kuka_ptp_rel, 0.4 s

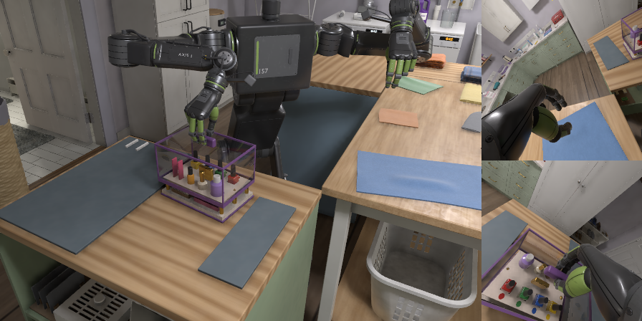R joints 107 65 -104 134 63 -106 117, 391 -312 198, 0 -3 -100, 62 -79 3, 11, tips 14 32 124, 24 58 125, 6 59 125, -10 43 56, -22 42 51. L joints 78 68 -41 124 89 -91 29, 400 249 325, 1 0 -100, -91 42 -1, 32, tips 15 -23 124, 24 -70 125, 7 -70 125, -10 -41 66, -21 -39 60. Torso joints 469. Base. Camera 1366 -479 698, -83 23 -50, 26 96 1

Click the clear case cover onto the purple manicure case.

R: PTP_REL {A1 -1.29, A2 -0.10, A3 -0.65, A4 0.00, A5 -1.46, A6 0.72, A7 0.67}
R: GRIP(0.0)
